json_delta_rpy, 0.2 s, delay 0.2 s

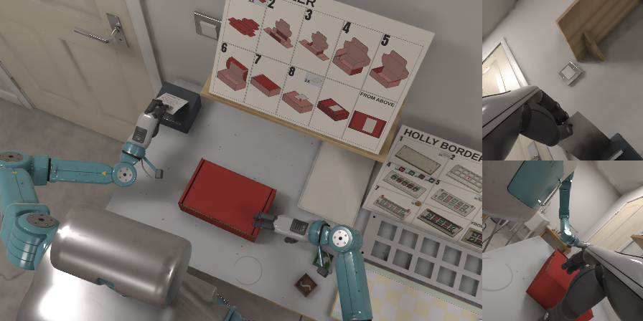R 364 -169 948, -2 42 -91, -4 91 42, 90, tips 15 -5 125, 21 99 126, 4 99 126. L 541 257 1003, 90 5 -42, -42 -2 -91, 0, tips 15 -41 123, 22 -51 125, 4 -52 125. Base. Camera 9 -245 2281, 35 17 -92, 44 -90 0

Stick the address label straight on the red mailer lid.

{"left": {"position": {"x": -15.1, "y": -0.9, "z": 11.3}, "rotation": {"roll": 0.1, "pitch": -2.2, "yaw": 0.0}}}
